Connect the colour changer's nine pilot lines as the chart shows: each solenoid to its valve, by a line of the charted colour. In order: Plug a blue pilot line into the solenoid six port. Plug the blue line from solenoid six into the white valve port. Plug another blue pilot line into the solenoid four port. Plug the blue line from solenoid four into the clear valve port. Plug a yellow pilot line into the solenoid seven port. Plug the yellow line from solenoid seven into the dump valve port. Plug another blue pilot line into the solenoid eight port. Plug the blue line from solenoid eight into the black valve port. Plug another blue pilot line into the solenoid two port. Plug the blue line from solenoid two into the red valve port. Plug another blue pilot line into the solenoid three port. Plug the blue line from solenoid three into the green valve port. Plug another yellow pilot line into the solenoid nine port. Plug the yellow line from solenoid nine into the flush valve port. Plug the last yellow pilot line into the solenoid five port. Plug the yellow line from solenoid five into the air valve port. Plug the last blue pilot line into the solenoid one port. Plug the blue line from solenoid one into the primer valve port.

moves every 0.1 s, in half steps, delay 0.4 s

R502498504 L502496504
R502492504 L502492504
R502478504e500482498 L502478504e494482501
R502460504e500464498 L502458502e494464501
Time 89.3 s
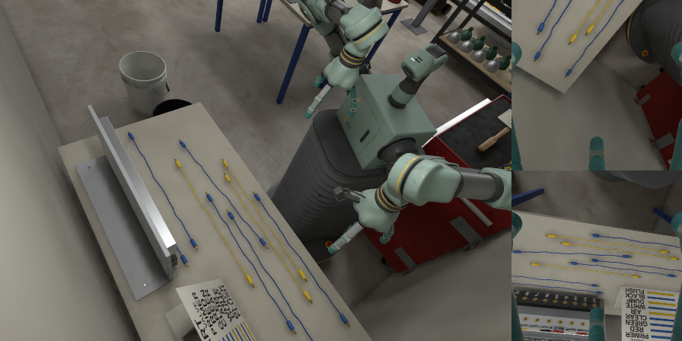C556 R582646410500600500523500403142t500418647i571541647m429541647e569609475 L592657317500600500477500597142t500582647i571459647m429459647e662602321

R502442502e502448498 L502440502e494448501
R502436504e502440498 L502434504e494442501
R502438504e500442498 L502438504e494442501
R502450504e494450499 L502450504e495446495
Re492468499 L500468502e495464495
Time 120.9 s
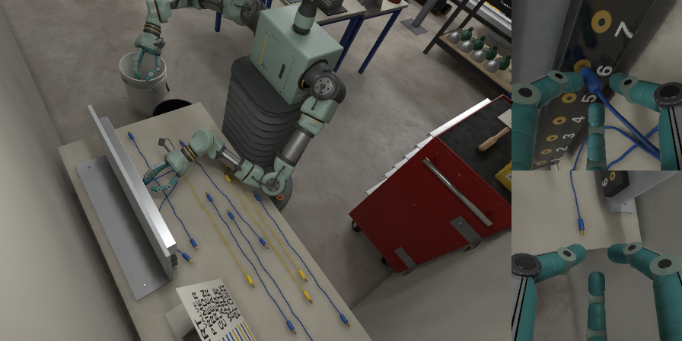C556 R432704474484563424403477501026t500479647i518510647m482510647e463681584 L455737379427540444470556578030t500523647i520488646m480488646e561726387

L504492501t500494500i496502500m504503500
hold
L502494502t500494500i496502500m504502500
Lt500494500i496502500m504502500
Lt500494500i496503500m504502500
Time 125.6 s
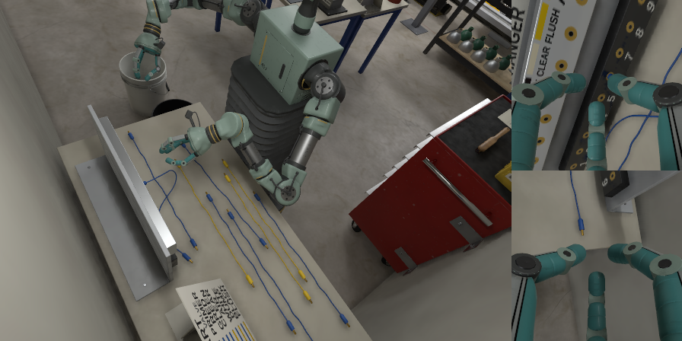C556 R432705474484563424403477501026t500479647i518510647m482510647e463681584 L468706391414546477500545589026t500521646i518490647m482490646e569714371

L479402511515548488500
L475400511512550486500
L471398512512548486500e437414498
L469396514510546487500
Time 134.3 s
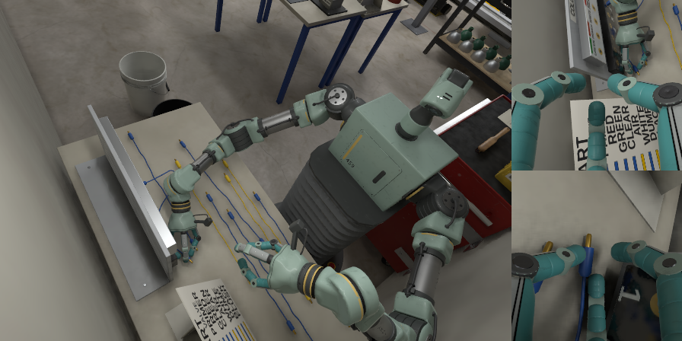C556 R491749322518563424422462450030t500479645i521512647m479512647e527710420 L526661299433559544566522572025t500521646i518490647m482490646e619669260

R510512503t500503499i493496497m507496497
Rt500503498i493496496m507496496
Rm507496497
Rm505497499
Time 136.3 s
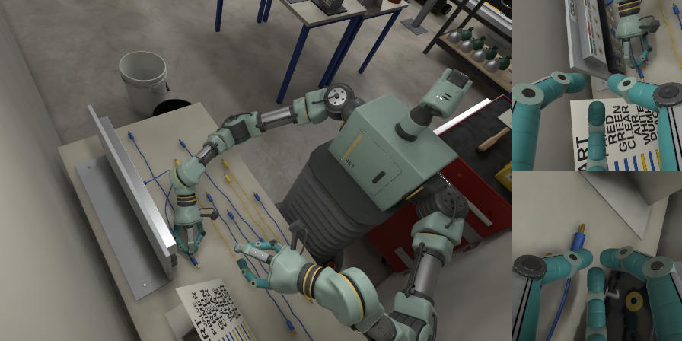C556 R495740324517563424423461450010t500487645i511506645m488506645e525708427 L526661299433559544566522572025t500521646i518490647m482490646e620669260

R504500500500498500500t500503499i497498499m502499499
R507508493500492500500t500500499i500500499m500500499
R512520484500482500500t500495501i505503501m495503501
R513534476500476500500t500491502i509505502m492505502
R513544476500472500500t500492501
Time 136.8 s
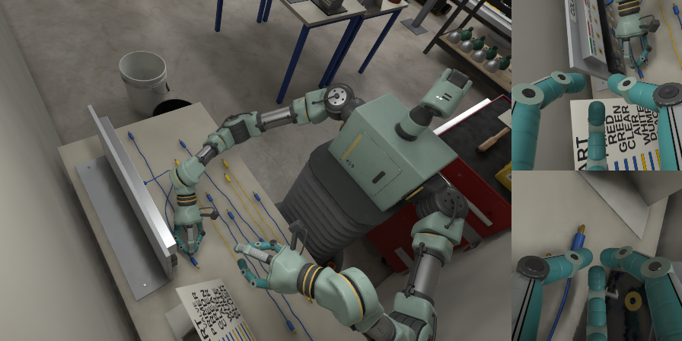C556 R495740324518563424423461450009t500487646i511506646m489506646e525708427 L526661299433559544566522572025t500521646i518490647m482490646e619669260

R512546480m495503501
R508540487500488500500
R507526493
hold
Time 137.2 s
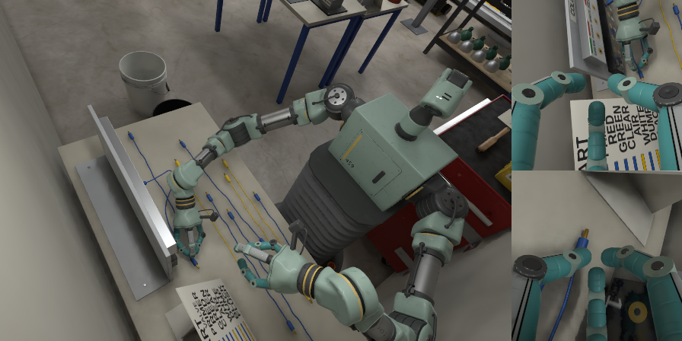C556 R496743322523563426426461444016t500484646i513508646m487508646e525708423 L526661299433559544566522572025t500521646i518490647m482490646e619669260

hold
Rt500499501
hold
hold
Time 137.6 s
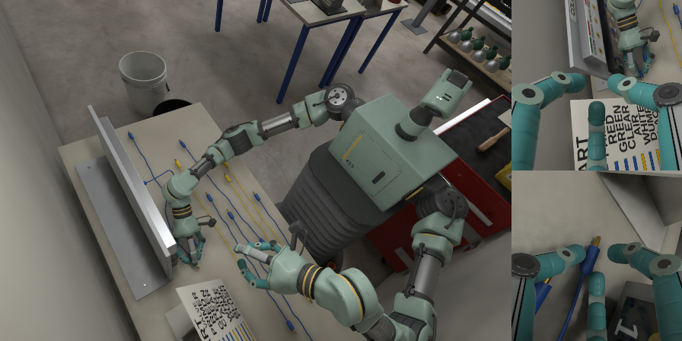C556 R497750319530563428432461438026t500479646i518510647m482510647e527709415 L526661298433559544566521572025t500521646i518490647m482490646e619669260

R502504502t500503501i495497500m504497500
R502506502
Rt500504501m504497500
Rt500504501i496498500m504497500
R502504502t500501499i496498498m504497498
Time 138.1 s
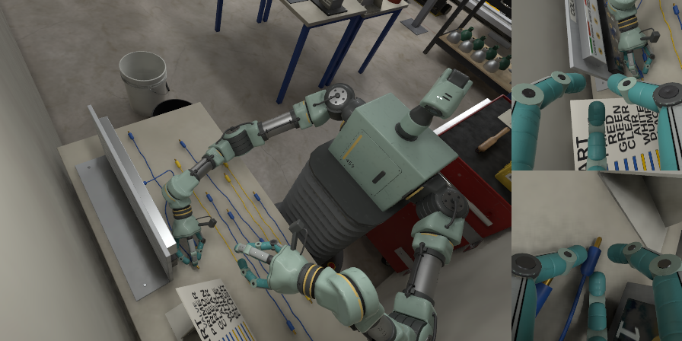C556 R498750319530563428432461438025t500481646i518510647m482511647e527709415 L526661299433559544566522572025t500521646i518490647m482490646e619669260

R502502502t500503498i494496496m507495496
R504492501
R504478503t500505498i494496497m507493496
R507458505i496498499
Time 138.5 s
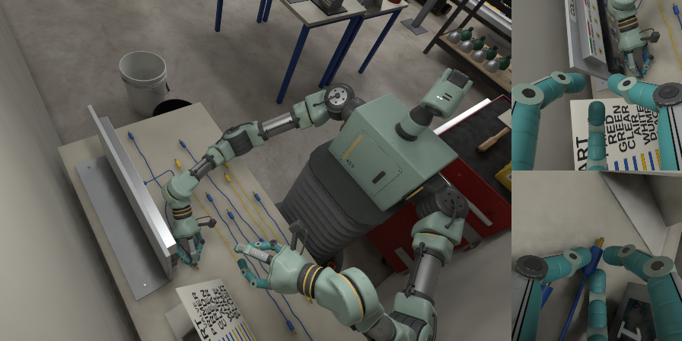C556 R498750319530563428432461438015t500486647i513508647m486509647e527709415 L526661299433559544566522572025t500521646i518490647m482490646e619669260

R509442507t500504499i499500501m504495498
R509442509t500503499i502501502m503495499
R511450507i502501501
R509466505
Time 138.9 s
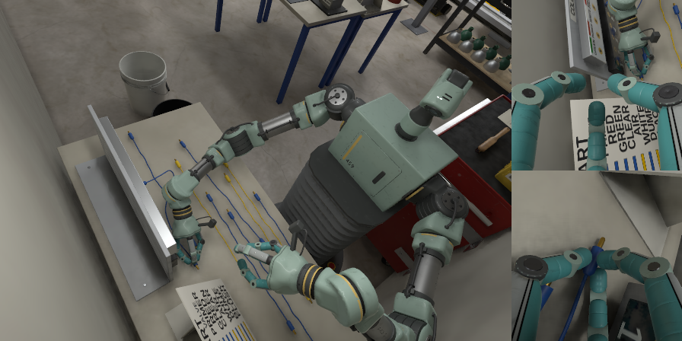C556 R498750319530563428432462438009t500486646i507504643m488509646e527709415 L526661298433559544566521572025t500521646i518490647m482490646e619669260

hold
hold
hold
hold
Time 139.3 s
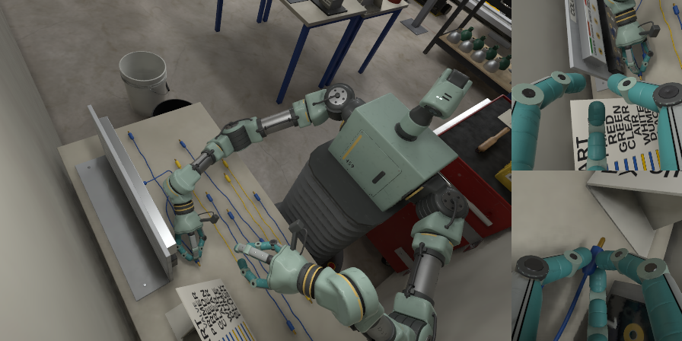C556 R499742320529563428432461438009t500486646i507504644m487509647e525706419 L526661299433559544566522572025t500521646i518490647m482490646e620669260

R505480505
R507462511
R505434522498508502500
R498418531497518506500
R492418533495530509500
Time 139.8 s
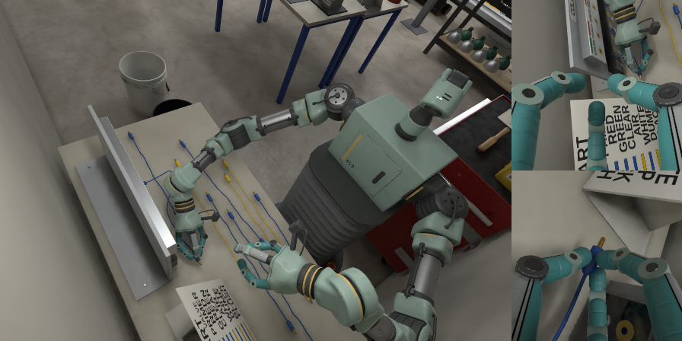C556 R499740320530563428432461438010t500486646i508504644m487508647e524706419 L526661298433559544566521572025t500521646i518490647m482490646e620669260

R488428532493538511500
R487442528491544511500
R487448526492546513500e507506556
R487452526494548515500e508506547
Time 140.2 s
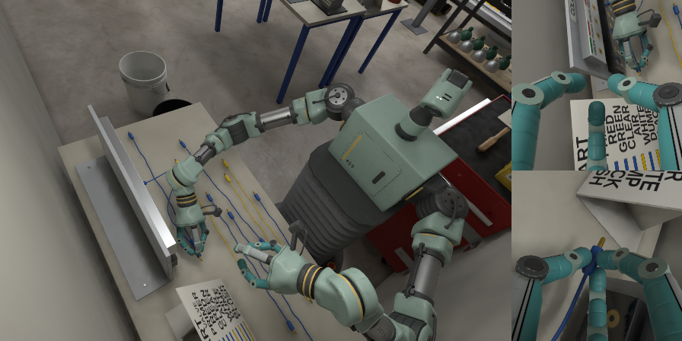C556 R499732323527563427430460440010t500486646i508504644m487508647e523704425 L526661298433559544566521572025t500521646i518490647m482490646e619669260

R485454528494548515500e509508537
R488458530496548515500
R490460531496548515500
R490462533498548516500
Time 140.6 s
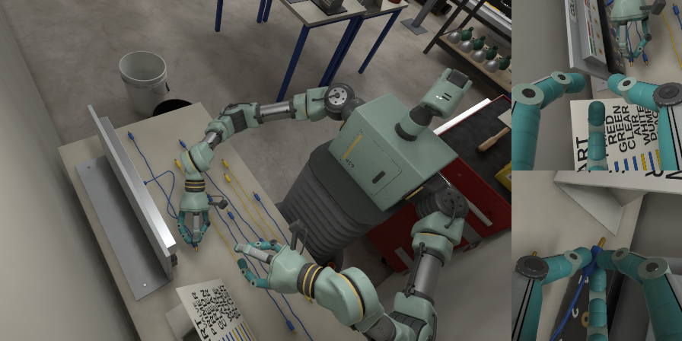C556 R496723327506561421421454459010t500486646i508504644m487508647e522702436 L526661299433559544566522572025t500521646i518490647m482490646e620669260

R490460535500550516500
R494462535502550516500
R498462536502550516500
R503464538504550516500
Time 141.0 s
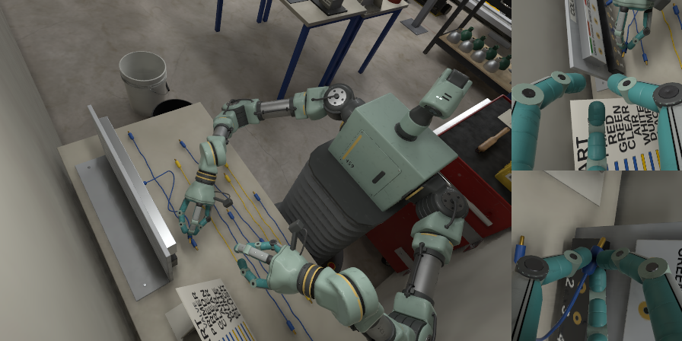C556 R493716332480559422418447481010t500486646i508504644m487508647e524703442 L526661299433559544566522572025t500521646i518490647m482490646e619669260

R505464540504550514500
R507466541506550513500
R509466541506550513500
R509466541508550513500t500504499i499500500m504494497
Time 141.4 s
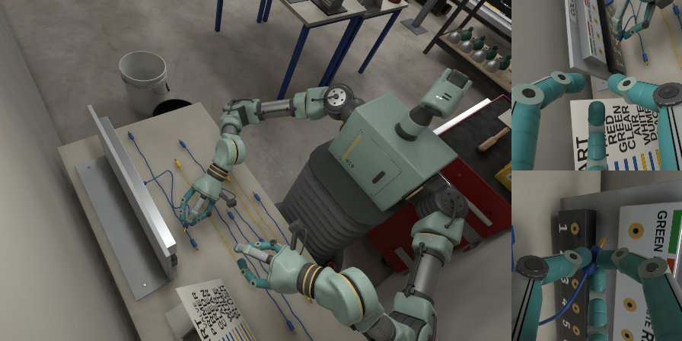C556 R491711337455557431420440502010t500486646i508504644m487508647e524705442 L526661299433559544566522572025t500521646i518490647m482490646e619669260

R509468539510548513500t500505498i498499499
R511470539511548511500m506494496
R507474539511548511500t500506497i497499499
R494486531513550510500i498499499e550554397
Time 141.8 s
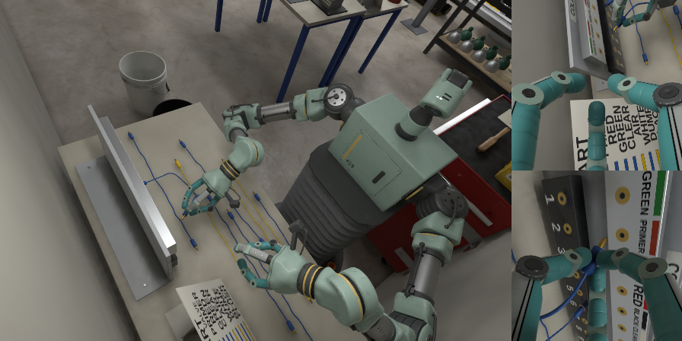C556 R491706344434554448428434521010t500486646i508504644m487508647e525707437 L526661299433559544566522572025t500521646i518490647m482490646e619669260

R476502517513548508500m506494496e554552401
R455520496513542506500e540532416
R441530477510534503500e517504439
R440528471e494482467
